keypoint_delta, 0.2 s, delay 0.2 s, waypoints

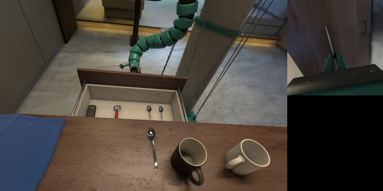R 12 611 662, 4 33 -94, -1 94 33, 12. Camera 704, 9 73 68, 99 -12 0

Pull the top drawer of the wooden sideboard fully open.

R497500535498515505498493498
